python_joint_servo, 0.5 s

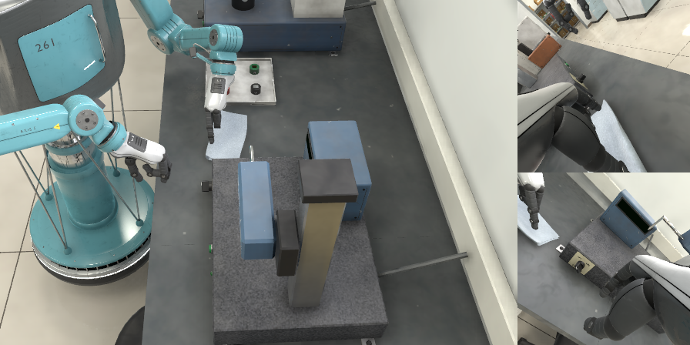R joints 87 37 -92 107 57 -54 40, 506 -68 128, 0 0 -100, 77 64 0, 23, tips 15 20 124, 15 73 125, 6 44 74. L joints 14 16 0 116 45 -93 -39, 427 207 43, 0 0 -100, -58 81 0, 72, tips 15 12 123, 15 -106 123, 6 -44 74. Torso joints 304. Camera 1160 -496 1035, -41 50 -76, 75 66 3
right.servo_j([1.520, 0.646, -1.614, 1.876, 0.990, -0.936, 0.696])
right.gripper.move(0.023)
right.move_thumb(0.015, 0.020, 0.124)
right.move_index(0.015, 0.073, 0.125)
right.move_middle(0.006, 0.044, 0.074)
left.servo_j([0.240, 0.282, 0.007, 2.017, 0.781, -1.627, -0.674])
left.gripper.move(0.072)
left.move_thumb(0.015, 0.012, 0.123)
left.move_index(0.015, -0.106, 0.123)
left.move_middle(0.006, -0.044, 0.074)
torso.move(0.304)

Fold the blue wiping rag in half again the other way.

left.servo_j([0.190, 0.274, -0.009, 1.981, 0.760, -1.551, -0.715])
left.gripper.move(0.073)
left.move_thumb(0.015, 0.013, 0.123)
left.move_middle(0.006, -0.044, 0.073)
